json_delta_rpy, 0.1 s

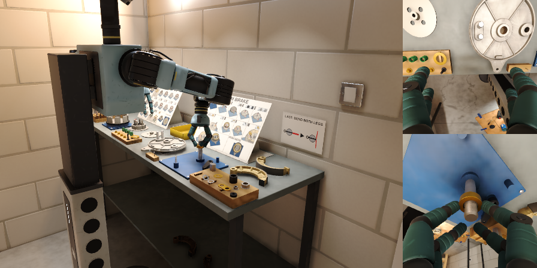R 400 -37 98, -23 -24 -94, 70 -71 1, 28, tips 19 -21 131, 19 23 131, -19 13 129, -19 -13 129. L 301 335 201, 0 0 -100, 0 -100 0, 112, tips 19 66 131, 19 -66 131, -19 -66 131, -19 66 131. Base. Camera -319 -1090 527, 55 79 -29, 82 -57 0

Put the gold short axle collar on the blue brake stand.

{"right": {"position": {"x": 0.5, "y": 0.2, "z": -8.7}, "grip": 0.12, "thumb": {"thumb_x": 0.0, "thumb_y": -1.0, "thumb_z": 0.4}, "index": {"index_x": 0.0, "index_y": 0.9, "index_z": 0.0}, "middle": {"middle_x": 0.0, "middle_y": 1.2, "middle_z": 0.7}, "ring": {"ring_x": 0.0, "ring_y": -2.2, "ring_z": 0.7}}}
